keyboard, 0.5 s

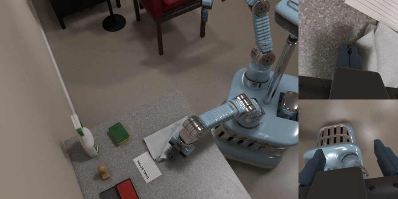R 215 1227 1363, 0 100 0, 34 0 94, 94. L -17 1260 514, -40 91 -15, -67 -17 73, 5. Camera 2188, -8 84 54, 100 10 0

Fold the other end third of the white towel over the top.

L> a1 w1 x5
